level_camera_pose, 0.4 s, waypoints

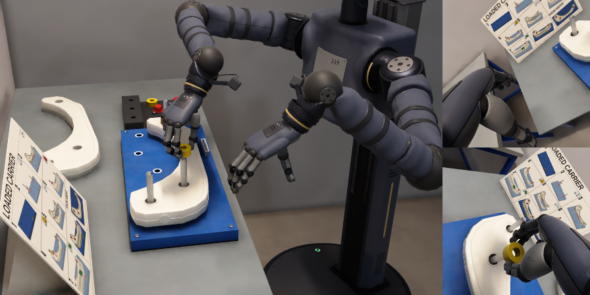R -86 723 1337, 0 100 0, -67 -1 -75, 33, tips 15 23 125, 24 70 126, 6 71 125, -10 40 63, -22 39 57. L 87 646 1068, 0 100 0, 98 0 18, 96, tips 15 12 123, 21 -106 124, 4 -106 125, -13 -107 122, -28 -104 102. Base. Camera 903, 0 47 88, 100 -1 0
R478681584500600500433499425033t500500500i500500500m500500500r500500500l500500500 L522662517500600500598500518096t500500500i500500500m500500500r500500500l500500500 B500500500

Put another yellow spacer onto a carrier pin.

R479685584500600497434498425029t500503500i500499500m500498500r500500501
